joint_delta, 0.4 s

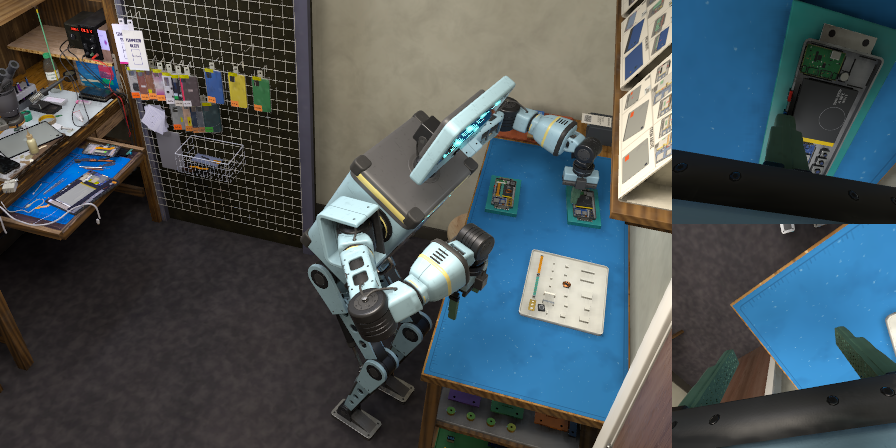R joints 130 51 -77 124 -71 104 -104, 388 -213 1057, 0 0 -100, 0 100 0, 110. L joints 87 92 -65 95 90 -84 -62, 392 601 890, 1 0 -100, 91 42 1, 0. Torso joints 396. Base. Camera 850 -1358 2329, -47 60 -65, 79 61 0

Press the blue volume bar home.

R501499500499500501501500 L499499501499500498499500 B500500500
